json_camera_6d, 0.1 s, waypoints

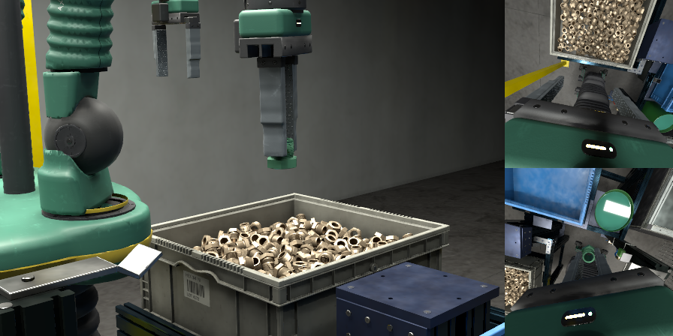R 31 -28 778, 4 98 19, -35 19 -92, 26. L -155 -199 1440, 2 98 18, 62 13 -78, 110. Camera 661, -3 -98 -18
{"right": {"position": [0.031, -0.028, 0.778], "rotation": [0.936, 0.033, -0.350, -0.350, 0.190, -0.917], "gripper": 0.026}, "left": {"position": [-0.155, -0.199, 1.440], "rotation": [0.786, -0.128, 0.605, 0.618, 0.129, -0.776], "gripper": 0.110}}

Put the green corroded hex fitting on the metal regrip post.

{"right": {"position": [-0.019, -0.022, 0.752], "rotation": [0.931, 0.041, -0.363, -0.364, 0.182, -0.914], "gripper": 0.000}, "left": {"position": [-0.155, -0.199, 1.440], "rotation": [0.786, -0.130, 0.604, 0.618, 0.127, -0.776], "gripper": 0.110}}
